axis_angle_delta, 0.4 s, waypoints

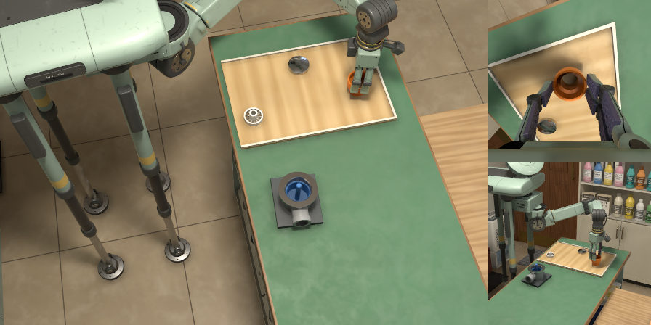R 680 -191 72, 0 0 -100, -39 -92 0, 57. Camera 119 -1011 1423, 13 44 -89, 95 -31 -1

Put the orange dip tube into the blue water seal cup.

position: -3.3 -3.3 5.6; rotation: -0.03 0.01 -1.00 5.9; gripper: 4.8
